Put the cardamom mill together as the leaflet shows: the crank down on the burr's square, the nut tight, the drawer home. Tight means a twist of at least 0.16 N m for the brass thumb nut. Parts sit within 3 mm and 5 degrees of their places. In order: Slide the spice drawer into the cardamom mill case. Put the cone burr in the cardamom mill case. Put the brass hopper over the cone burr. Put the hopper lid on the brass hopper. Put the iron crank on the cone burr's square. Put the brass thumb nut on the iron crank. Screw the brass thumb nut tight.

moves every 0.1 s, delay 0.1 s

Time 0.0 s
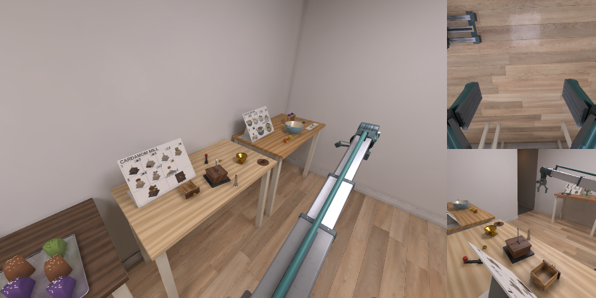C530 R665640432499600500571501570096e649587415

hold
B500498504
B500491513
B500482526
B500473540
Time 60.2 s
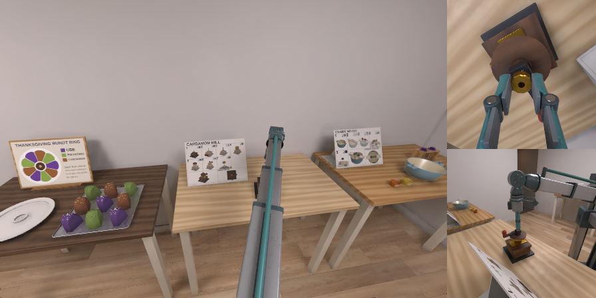C530 R572653463499600496414501552025e566600442

R500500500
hold
hold
hold
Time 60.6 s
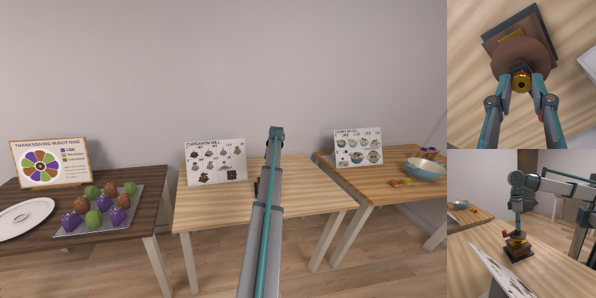C530 R572653463499600496414501552025e566600441

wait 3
R501500501499500501500
hold
R501502501
R501504501
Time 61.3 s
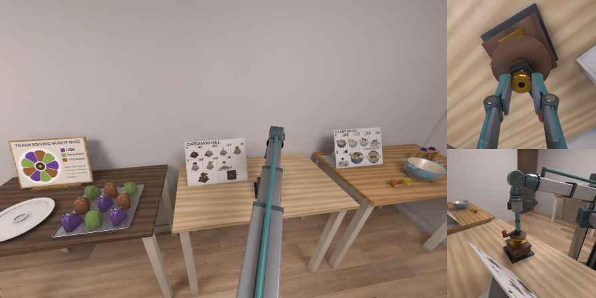C530 R573654463498600495414501552025e566600442

R500506500
R500506500
R500506500
R500505500
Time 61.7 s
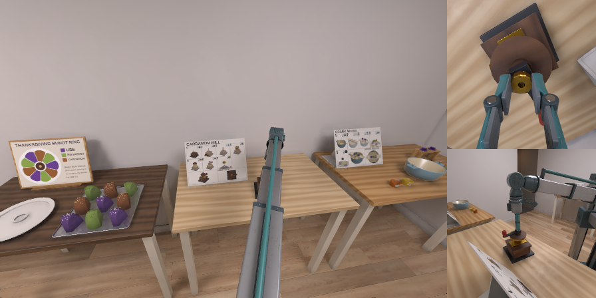C530 R573656463498600495414501552025e567602442

R500504500
hold
hold
R500503500500525500500
R501503500500549500500
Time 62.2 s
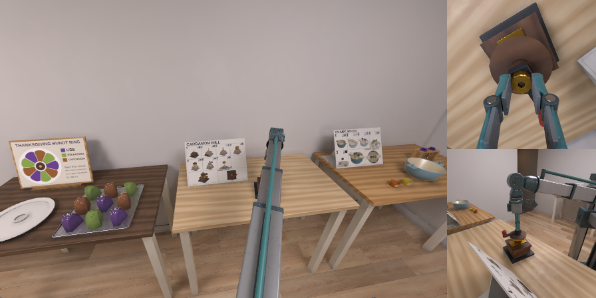C530 R573656463498600495415501552025e567602442

R501503500500570500500
R502503500500578500500
R502503499500581499500
R502503499500582499500
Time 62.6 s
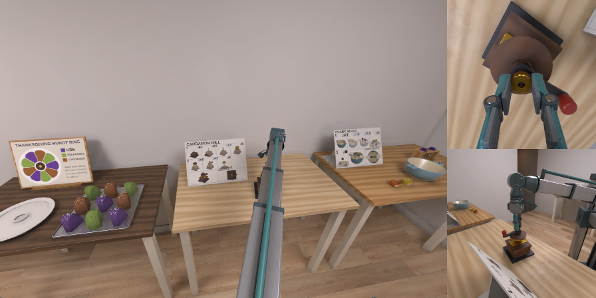C530 R572656463495600498469501595025e568602441

R502502499499582499500
R502502499499582499500
R501502499499582499500
R501502498499582499500
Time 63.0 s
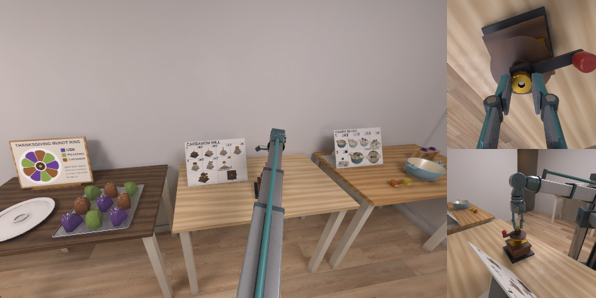C530 R572656463496600502554501584025e567602439

R501502498498582499500
R502502498498582500500
R502502498498582500500
R502502498498583500500
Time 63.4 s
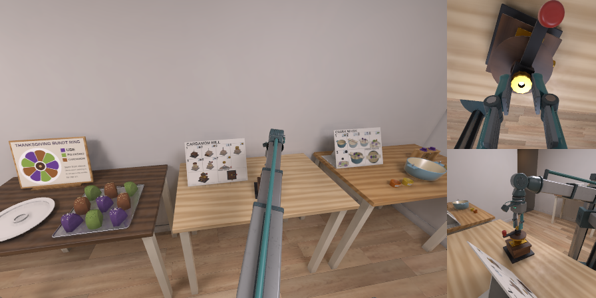C530 R571656464498600504598501522025e566602438

R501502498498583500500
R501502498498583500500
R501502498499582501500
R501502499499582501500
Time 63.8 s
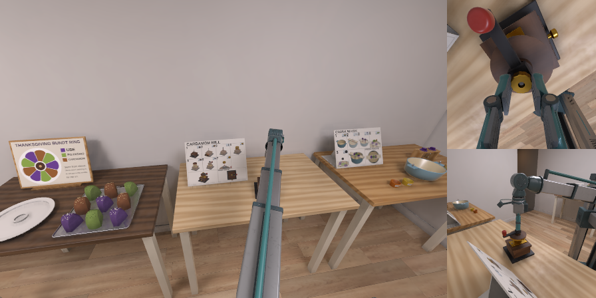C530 R572656464501600503578501437025e565602439

R501502499499582501500
R501502499499582501500
R501502499499582501500
R501502499499582501500
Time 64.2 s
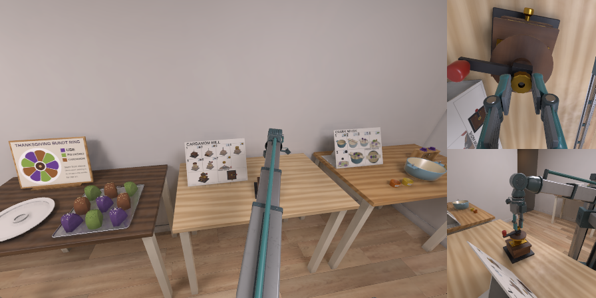C530 R572656464502600501489501401025e565602440

R501502499500582500500
R501502499500582500500
R501502499500582500500
R501502499500574500514
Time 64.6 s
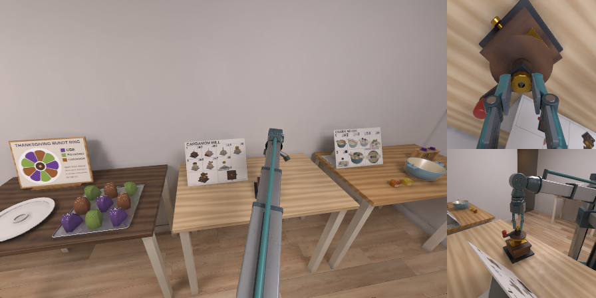C530 R573656464501600500416501446025e565602440

R501503499500533500513
R501502499500485500500
R500501500500446500500
R500500500500428500500
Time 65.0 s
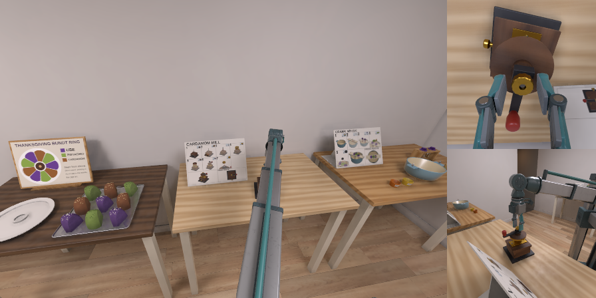C530 R573657463501600499402501480039e565602440

R500500500500421501500
R500500500500419501500
R500500500500419501500
R500500500500419500500
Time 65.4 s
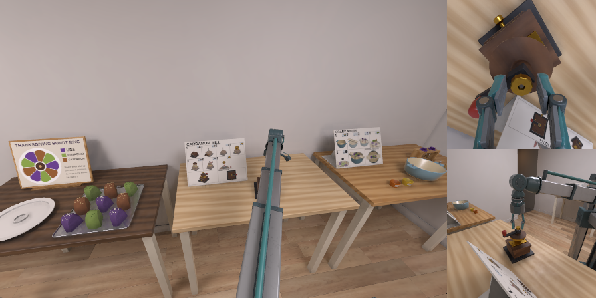C530 R573657464501600500457501410038e565602440

R500500500500419500500
R500500500500418500500
R500500500500418500500
R500500500500418500500
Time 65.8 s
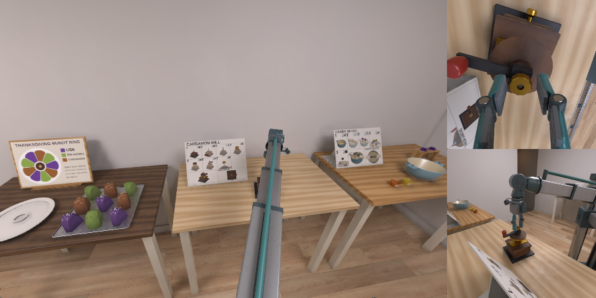C530 R572657464500600501543501410038e565602440

R500500500500419500500
R500500500500419501500
R500500500500419501500
R500500500500419501500
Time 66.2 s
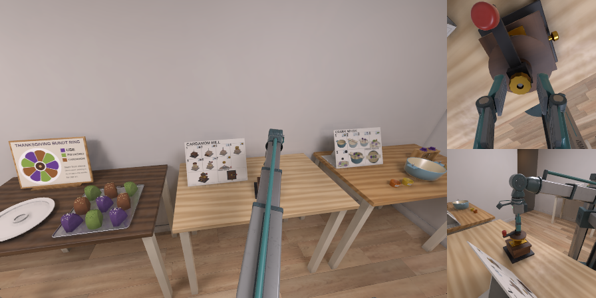C530 R572657464499600501597501477038e565602440

R500500500500419500500
R500500500501419500500
R500500500501418500500
R500500500500418500500
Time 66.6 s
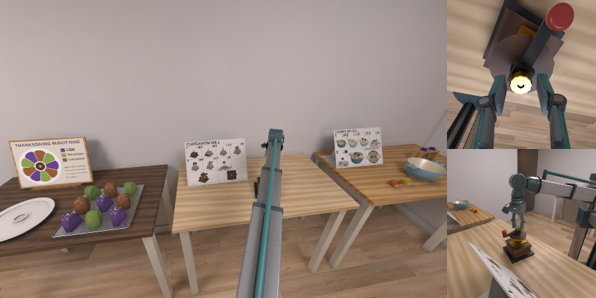C530 R571657463498600500579502561038e565602440

R500500500500418500500
R500500500500419500500
R500500499500419500500
R500500499500419500500
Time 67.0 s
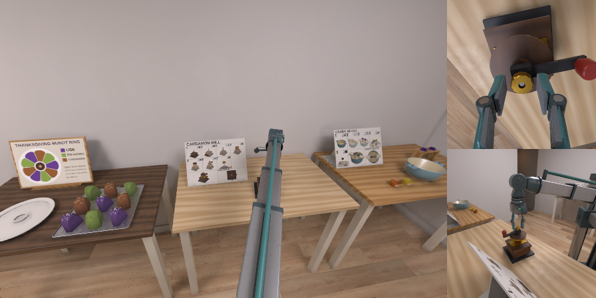C530 R572657462499600498502502600038e565602440

R500500500500419500500
R500500500500423500462
R500500500500443500500
hold
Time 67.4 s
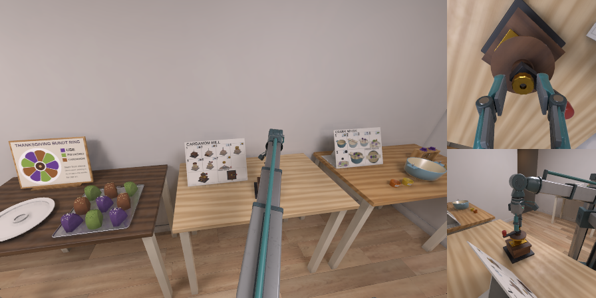C530 R573657462501600498425502567038e565602440

hold
R501500499500496500500
hold
hold
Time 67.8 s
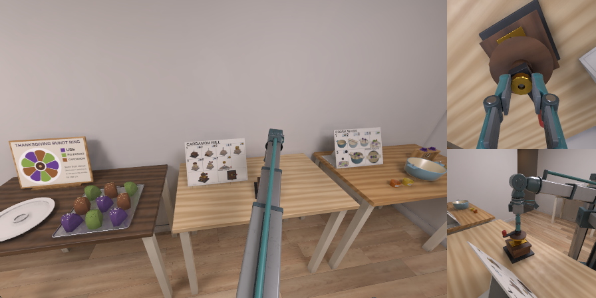C530 R573656463501600499414501551025e565602440

hold
R501500499500525500500
R501500499500550500500
R501500499500571500500
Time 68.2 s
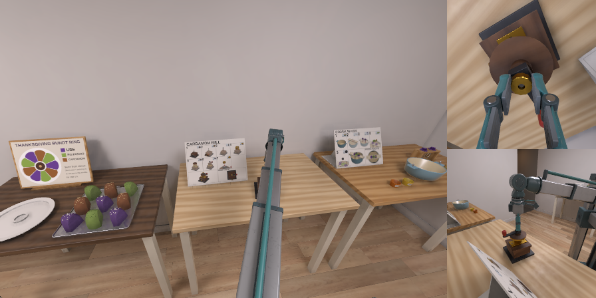C530 R573656463501600499420501560025e565602440

R502500499500579500500
R502500499500582500500
R502501499500582500500
R502501498500583500500
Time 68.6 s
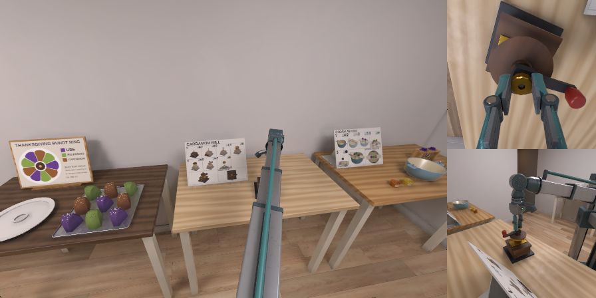C530 R572657463499600499490501599025e565602440

R502501498500583500500
R502501498500583500500
R502501498499583500500
R502501498499583500500
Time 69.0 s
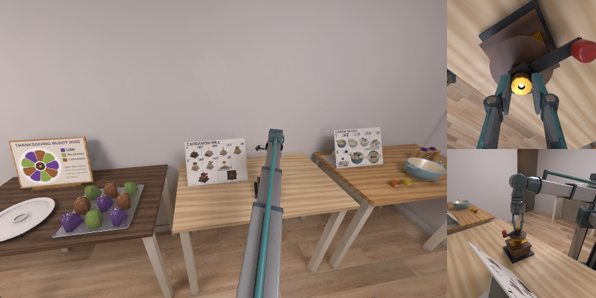C530 R571657463498600500571501570025e565603440

R502501498499583500500
R501501498499583500500
R501501498499583500500
R501501498499583500500
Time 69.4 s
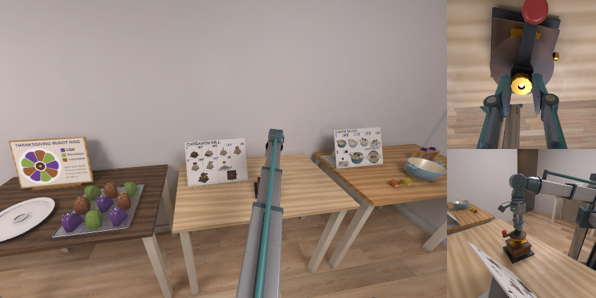C530 R571657464499600501599502489025e565603440

R501501498499583500500
R501501498499583500500
R501501498499583500500
R501501499499583500500
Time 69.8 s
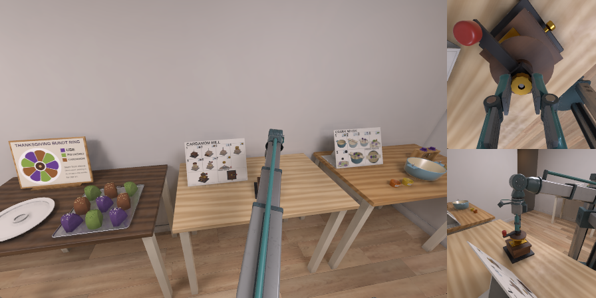C530 R572657464500600502554501416025e565603440

R501501499499583500500
R501501499500582500500
R501501499500582500500
R501501499500583500500
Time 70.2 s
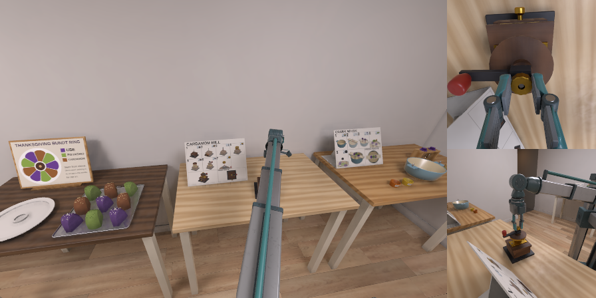C530 R573657464501600501468501405025e565603440

R501501499500583500500
R501501499500583500500
R501501499500575500514
R501501499500534500513
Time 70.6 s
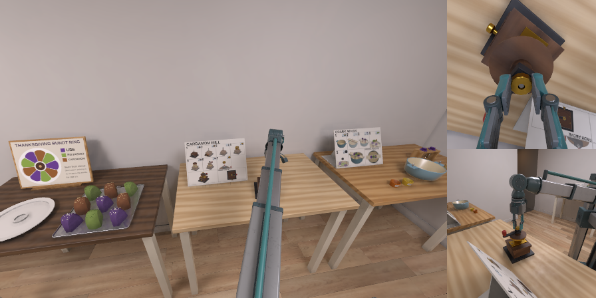C530 R573657463501600500406501465025e565603440

R501500499500485500500
R501500500500446500500
R500500500500428500500
R500500500500422500500
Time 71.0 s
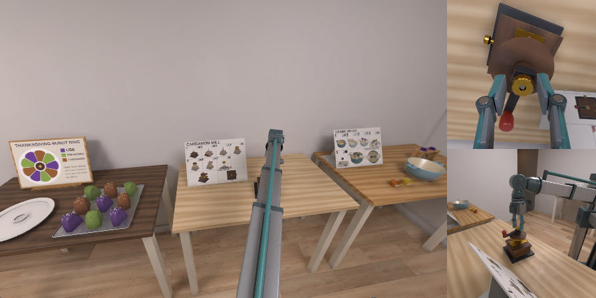C530 R573657463501600500411501455038e565603440

R500500500500420500500
R500500500500419500500
R500500500500418500500
R500500500500418500500
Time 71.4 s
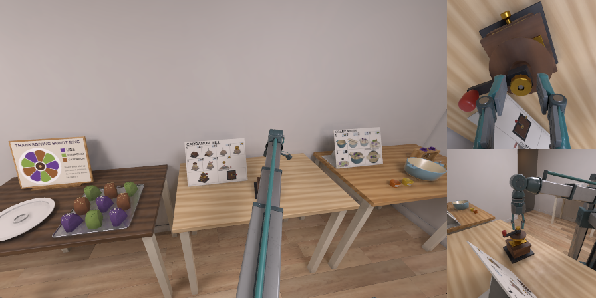C530 R573657464501600501477501403038e565603439

R500500500500419500500
R500500500500419500500
R500500500500419500500
R500500500500418500500
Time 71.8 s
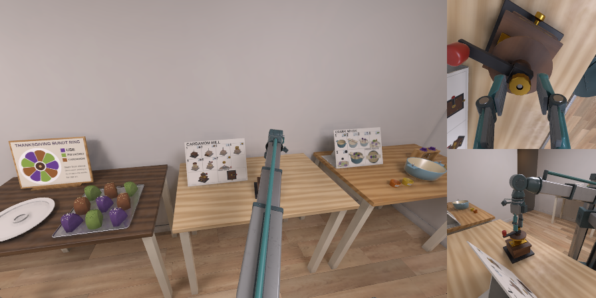C530 R572657464500600502562501421038e565603439

R500500500500418500500
R500500500500419500500
R500500500500419500500
R500500500500419500500
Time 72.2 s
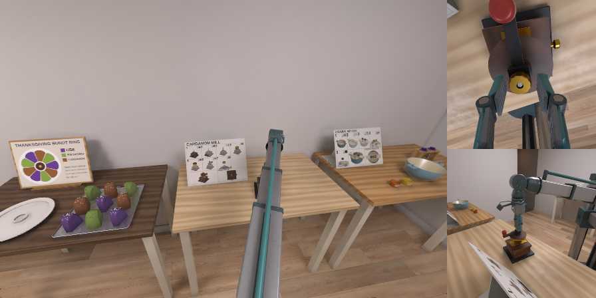C530 R572657463498600501600502499038e565603439

R499500500500419500500
R500500500500419500500
R500500500500418500500
R500500500500418500500
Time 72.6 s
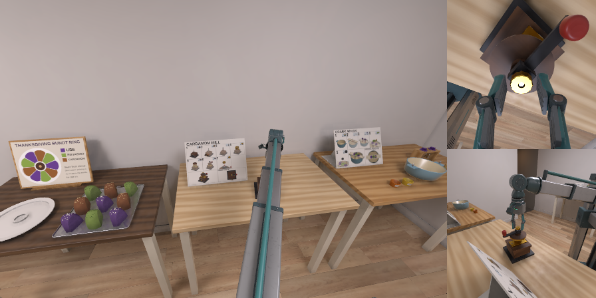C530 R571657463498600500572502569038e565603440

R500500500500418500500
R500500500500419500500
R500500500500419500500
R500500500500419500500
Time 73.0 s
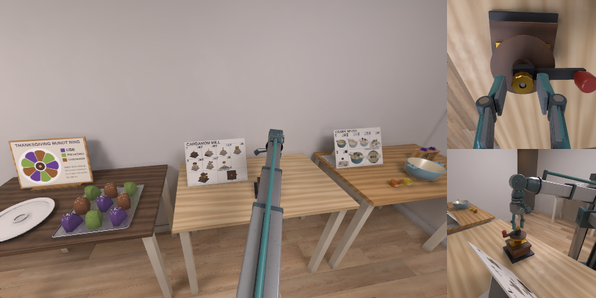C530 R572657462499600498480502598038e565603440

R500500500500423500462
R500500500500443500500
hold
hold
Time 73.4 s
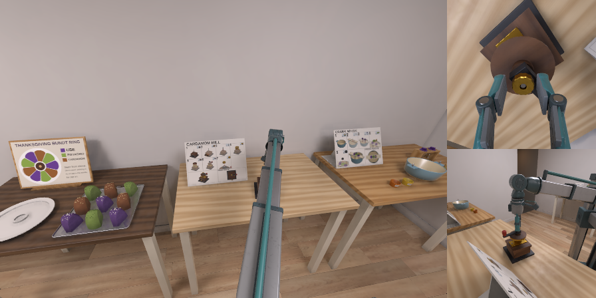C530 R573657462501600498418502557036e565603440

hold
R502500500500499500500
hold
hold
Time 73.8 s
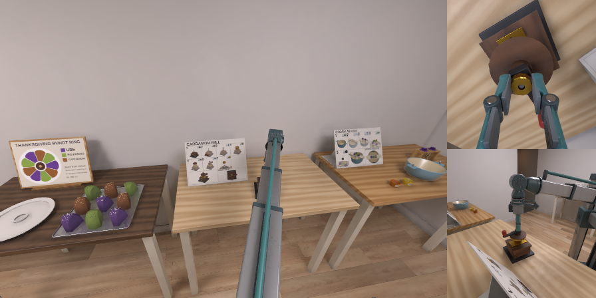C530 R573657463501600498414501551025e565603440

hold
R501500500500525500500
R501500500500550500500
R501500500500571500500
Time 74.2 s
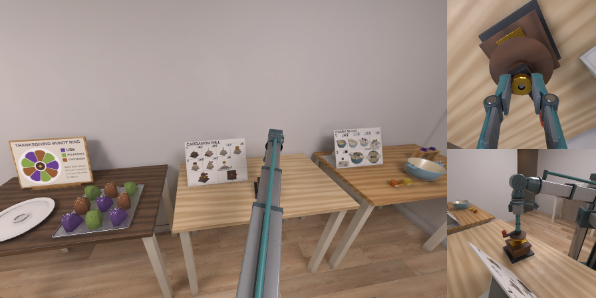C530 R572657463500600498425501566025e565603440

R502500500500579500500
R502500500500581500500
R502500499500582500500
R502500499500583500500
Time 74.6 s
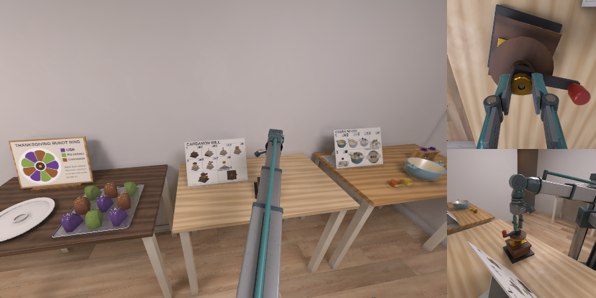C530 R572657463499600499501501600025e565603440

R502500499500583500500
R502500499500583500500
R502500498499583500500
R502500498499583500500
